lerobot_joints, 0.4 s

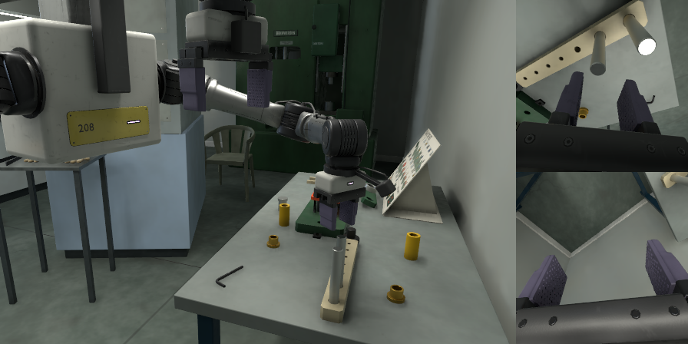R joints 107 33 -86 99 106 -100 86, 504 -125 1259, 0 0 -100, 30 95 0, 94. L joints 70 32 -75 89 73 -94 -153, 571 167 1002, 0 1 -100, -46 -89 -1, 42. Torso joints 412. Base. Camera 791 -517 1288, -50 82 -26, 85 52 1
{"right_j1.pos": 106.7, "right_j2.pos": 32.7, "right_j3.pos": -86.5, "right_j4.pos": 99.2, "right_j5.pos": 105.9, "right_j6.pos": -100.0, "right_j7.pos": 85.5, "right_grip.pos": 100, "left_j1.pos": 70.0, "left_j2.pos": 32.5, "left_j3.pos": -75.0, "left_j4.pos": 89.2, "left_j5.pos": 72.8, "left_j6.pos": -94.3, "left_j7.pos": -153.4, "left_grip.pos": 45, "t1.pos": 411.6, "forward.pos": 0.0, "left.pos": 0.0, "turn_left.pos": 0.0}

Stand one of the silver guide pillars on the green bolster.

{"right_j1.pos": 106.7, "right_j2.pos": 32.7, "right_j3.pos": -86.4, "right_j4.pos": 99.2, "right_j5.pos": 105.9, "right_j6.pos": -99.9, "right_j7.pos": 85.5, "right_grip.pos": 100, "left_j1.pos": 69.6, "left_j2.pos": 31.8, "left_j3.pos": -74.7, "left_j4.pos": 86.2, "left_j5.pos": 72.6, "left_j6.pos": -93.1, "left_j7.pos": -154.3, "left_grip.pos": 45, "t1.pos": 411.6, "forward.pos": 0.0, "left.pos": 0.0, "turn_left.pos": 0.0}
